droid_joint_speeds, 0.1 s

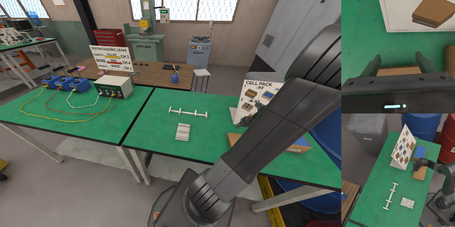R joints 20 30 107 -146 -32 104, 538 -42 56, 34 19 -92, 48 -88 0, 80. Torso joints 405. Base. Camera -103 49 602, 59 44 -68, 60 -80 0

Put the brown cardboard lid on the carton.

[0.00, 0.09, 0.18, 0.27, 0.22, -0.31, 0.28, 0.000, 0.000, 0.000, 0.00]
